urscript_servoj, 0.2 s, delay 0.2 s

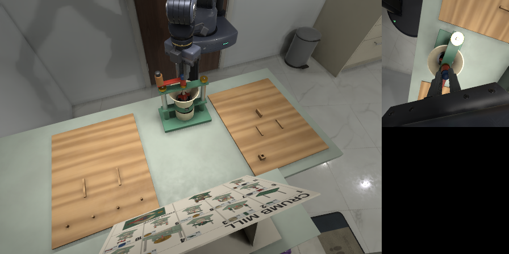R joints 32 37 73 0 69 -154, 488 -265 1080, 1 -1 -100, 84 54 0, 17. Torso joints 584. Base. Camera 1036 -458 1582, -53 22 -82, 37 93 0
servoj([0.5558, 0.6512, 1.2729, -0.0005, 1.2081, -2.6939])
rq_move(216)
set_torso([0.584])
set_base([0.000, 0.000, 0.0000])

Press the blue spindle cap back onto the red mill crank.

servoj([0.5557, 0.6646, 1.2822, -0.0006, 1.1959, -2.6930])
rq_move(235)
set_torso([0.583])
